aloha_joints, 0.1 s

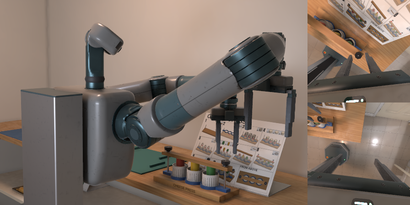R joints 17 119 4 120 -55 94 -152, 352 -483 330, 0 0 -100, 0 -100 0, 128. L joints 98 -11 -83 77 -84 97 -45, 519 -211 184, -1 1 -100, 71 -70 -1, 51. Torso joints 705. Base. Camera -814 -1181 592, 69 71 -14, 72 -70 1
[1.705, -0.192, -1.446, 1.351, -1.461, 1.697, -0.787, 0.40, 0.294, 2.078, 0.069, 2.100, -0.957, 1.635, -2.651, 1.00, 0.705, 0.000, 0.000, 0.000]

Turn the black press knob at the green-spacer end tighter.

[1.693, -0.197, -1.456, 1.351, -1.474, 1.686, -0.789, 0.40, 0.296, 2.077, 0.067, 2.100, -0.957, 1.636, -2.651, 1.00, 0.705, 0.000, 0.000, 0.000]
